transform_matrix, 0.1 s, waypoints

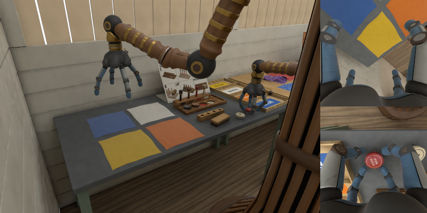R 405 -308 36, 0 0 -100, 72 70 0, 68, tips 0 -44 179, 44 0 179, 0 44 179, -44 0 179. L 559 526 298, 0 0 -100, 0 -100 0, 195, tips 0 110 179, 110 0 179, 0 -110 179, -110 0 179. Base. Camera -364 844 640, 78 -46 -42, -51 -86 -1
right matrix: -0.699 0.715 0.000 0.405 0.715 0.699 0.003 -0.308 0.002 0.002 -1.000 0.036; gripper: 0.068; thumb: 0.000 -0.044 0.179; index: 0.044 0.000 0.179; middle: 0.000 0.044 0.179; ring: -0.044 0.000 0.179
left matrix: 1.000 0.000 -0.002 0.559 0.000 -1.000 -0.001 0.526 -0.002 0.001 -1.000 0.298; gripper: 0.195; thumb: 0.000 0.110 0.179; index: 0.110 0.000 0.179; middle: 0.000 -0.110 0.179; ring: -0.110 0.000 0.179
base: 0.000 0.000 0.000

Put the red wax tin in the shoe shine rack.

right matrix: -0.700 0.714 0.002 0.405 0.714 0.700 -0.006 -0.307 -0.005 -0.002 -1.000 0.031; middle: 0.000 0.043 0.179
left matrix: 1.000 0.000 -0.001 0.558 0.000 -1.000 -0.001 0.527 -0.001 0.001 -1.000 0.298
